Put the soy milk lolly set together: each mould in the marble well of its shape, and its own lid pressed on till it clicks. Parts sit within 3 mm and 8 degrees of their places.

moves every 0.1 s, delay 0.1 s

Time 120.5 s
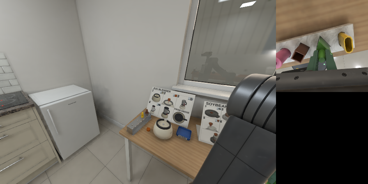C523 R641626301500600500572500431017e561524284

hold
R499502500500501500515
R499499500500501500519
hold
R499499500
hold
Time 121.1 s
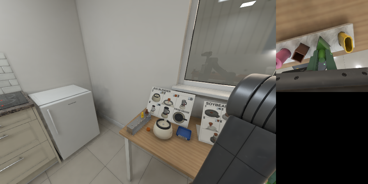C523 R641625301500600500572500431025e561524284

hold
hold
R499493500
R499485500
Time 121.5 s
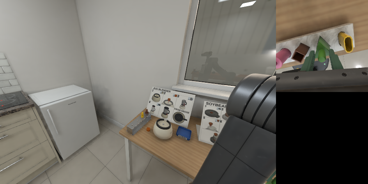C523 R641625301500600500572500430036e561524284

R498476501
R495472505500500500524
R486477516
R476485527
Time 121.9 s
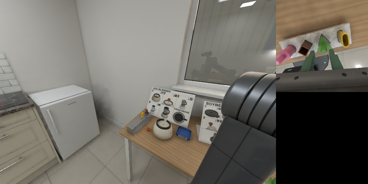C523 R639615303500600500572500430036e557523283

R470492535
R467497539
R465500540
R464501540
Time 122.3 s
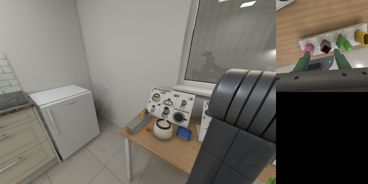C523 R626612319500600500572500430060e548521282

R464501539
R464501539
R464500540
R464500540
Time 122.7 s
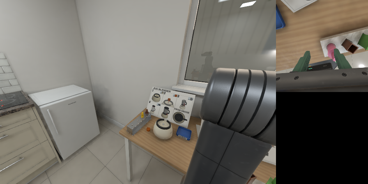C523 R610612337500600499572499430060e543521282

R465500541
R465500541
R466500540
R467501539
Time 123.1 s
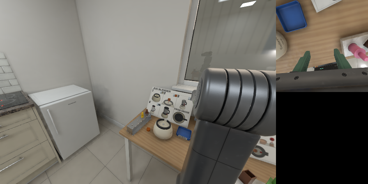C523 R595612355500600500572499430060e541521286

R466502540
R464502541
R464501541
R466499541
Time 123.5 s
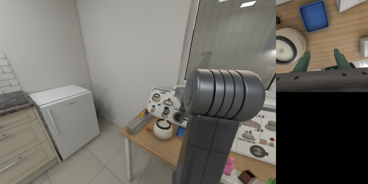C523 R579613372500600500572499430060e541522293

R466499541
R466500541
R466500540
R466500539
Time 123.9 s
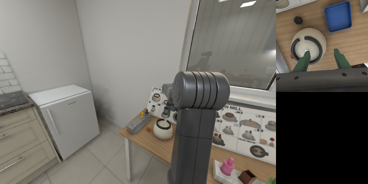C523 R564613391500600500572499430060e538525305

R465500540
R465500540
R466499540
R467499539
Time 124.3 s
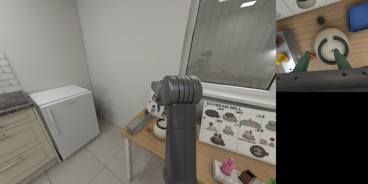C523 R548613409500600499572499430060e534530318

R466499540
R465499540
R466501538
R469503534
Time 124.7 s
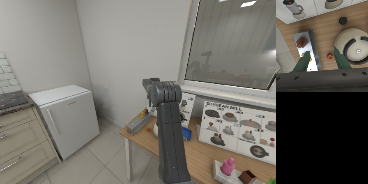C523 R533613427500600500572499430060e528539334

R476510526
R484516518
R492515509
R497511503
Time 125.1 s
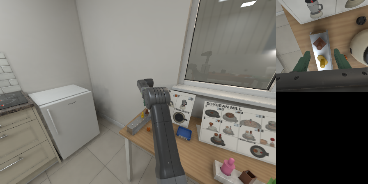C523 R524618438500600500572500430060e523549345

hold
R500501499
hold
hold
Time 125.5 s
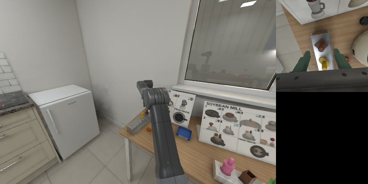C523 R523620438500600500572500430060e522550346

hold
hold
R501498498
R501498497
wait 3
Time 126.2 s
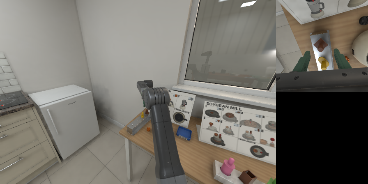C523 R523620438500600500572500430060e522550346

R500503500
R499509502500500500478
R499516501
R500520499
R500519499
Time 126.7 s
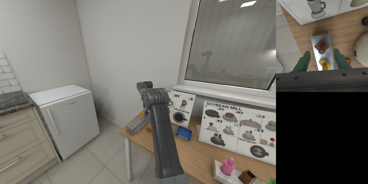C523 R523624439500600500572500430060e522551347

R500514500
R500509499
R500505499
R500502499
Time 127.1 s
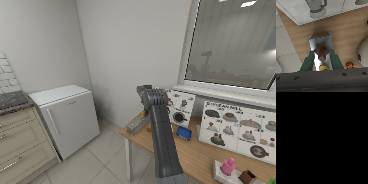C523 R523632439500600500572500430038e522552348

hold
hold
R501499499500500500462
hold
hold
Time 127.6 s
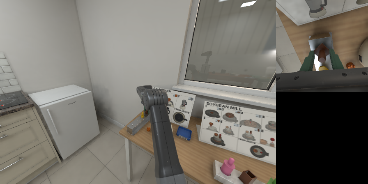C523 R523632439500600500572500430038e522553349

hold
hold
hold
hold
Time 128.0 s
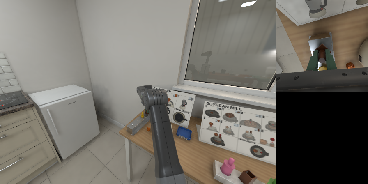C523 R523632439500600500572500430017e522553349

hold
R500492499
R500483499
R500470498
R501459498
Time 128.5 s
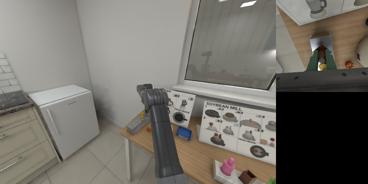C523 R523628439500600500572500430017e522552348

R501450498500499500500
R502447497
R508452489500499500500
R517462478500498500500
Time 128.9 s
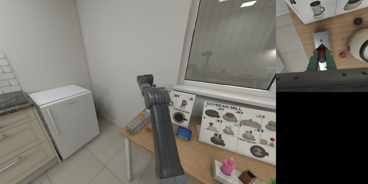C523 R524606438500600500573500431017e522550345

R526476467500498500500
R532489459500498500500
R535496457500498500500
R535498457500498500500
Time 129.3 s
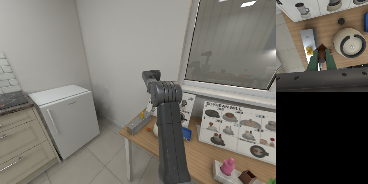C523 R536597423500600500575500434017e528539333

R535499457500497500500
R534499456
R534499455499498499500
R535498455499498499500
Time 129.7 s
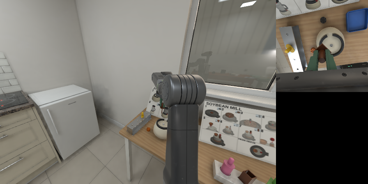C523 R551597404499600501577501436017e534529315

R536498456500498500500
R536498456500497500500
R535498457
R535498457499498499500
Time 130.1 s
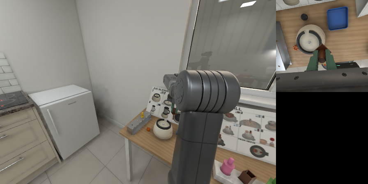C523 R567597385499600501580501439017e538523300

R535498457499498499500
R534499458500498500500
R533500458500497500500
R533500458
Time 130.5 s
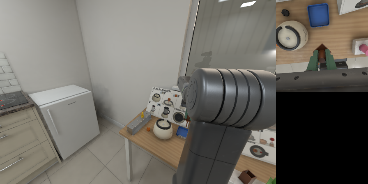C523 R582597366499600501581501442017e539521287

R533499458499498499500
R534498458499498499500
R535499457499498499500
R536499457499498499500
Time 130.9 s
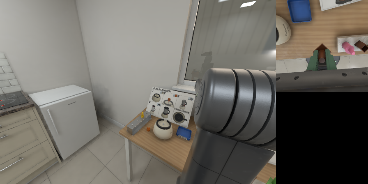C523 R597597347500600501583501445017e538520279

R535499458499497500500
R534500458
R535500458500498499500
R535500459500498499500
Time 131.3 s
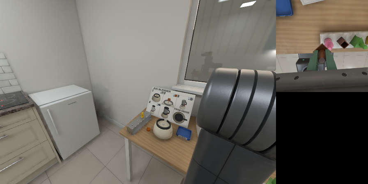C523 R612597328499600500585501448017e538520277

R531505462499498499500
R526512467
R517518478499499500500
R509521489
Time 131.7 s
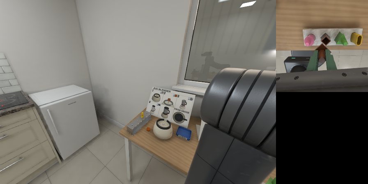C523 R625600312500600501587500450017e541520277

R504517496
R501511498
R500505500
hold
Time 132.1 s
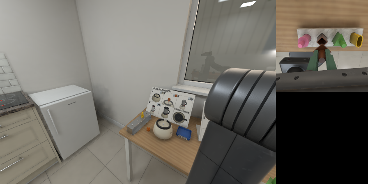C523 R627607310500600500587500450017e545520279

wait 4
R499500501
R499501501
hold
hold
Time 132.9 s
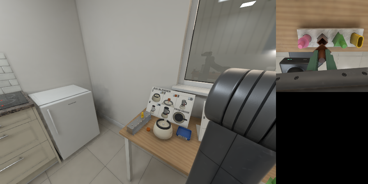C523 R627608311500600500587500450017e545520279

R499499500
R499500500
R499505500
R500511499
R500519500500499499500
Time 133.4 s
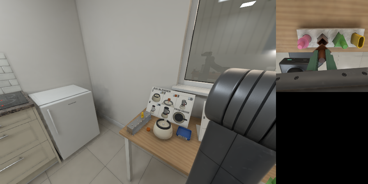C523 R626609311500600500587500450017e545520279

R500525500
R501525500
R501522500
R500516500
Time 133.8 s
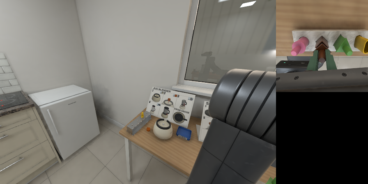C523 R627620311500600500587500451017e548521281

R499510500
R499508500
R499508501
R499506500
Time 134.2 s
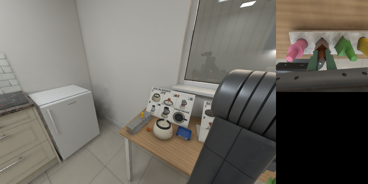C523 R627625311500600500587500451017e551521283

R499505500
R499506500
hold
hold
R499502500500500501515
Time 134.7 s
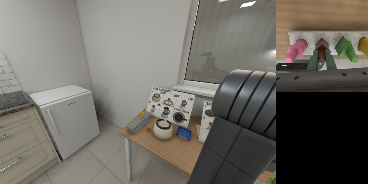C523 R627626311501600500587499451017e551522283

R500500500500500501519
hold
R499500500
hold
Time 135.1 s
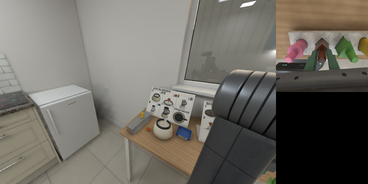C523 R627626311500600500587500451035e551522283

hold
hold
R499493500
R499486500
R498478500
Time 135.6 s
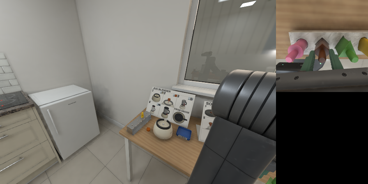C523 R627625311500600500587500451036e551521283

R496473503500500500524
R487476513
R476484523
R468493532
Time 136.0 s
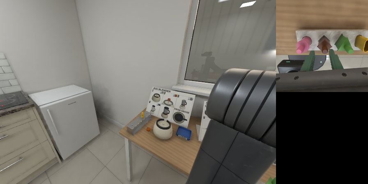C523 R624614314500600500587500451040e545521280

R464499537
R463500538
R463500537
R463499536
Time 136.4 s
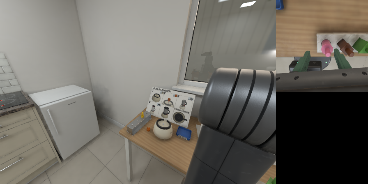C523 R609613329500600499587499451060e540520278

R463498536
R462500536
R461502537
R462501539
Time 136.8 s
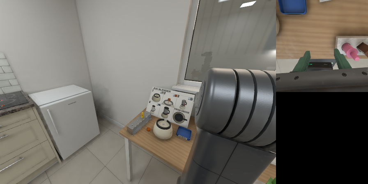C523 R593612345500600499587499451060e538520279

R464500539
R464501538
R463501537
R463500537
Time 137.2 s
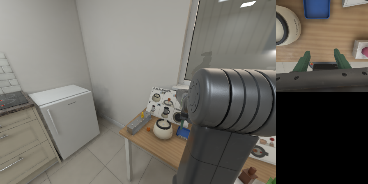C523 R576612362501600499587499451060e538520285

R463500536
R462501537
R462501538
R462501538
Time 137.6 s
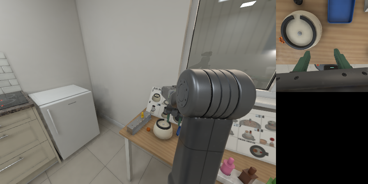C523 R560613378500600500587499451060e536522295

R463500538
R464499537
R464499536
R464500537
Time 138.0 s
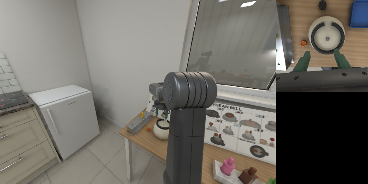C523 R543613395500600499587499451060e532526308

R465501537
R465501537
R464500537
R464501536
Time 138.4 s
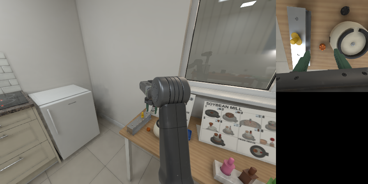C523 R527613412500600499587499451060e526532322

R466504533
R474510525
R483516516
R491515508
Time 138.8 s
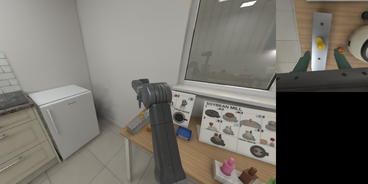C523 R512616427500600499587499451060e519542335

R496511501
hold
hold
hold
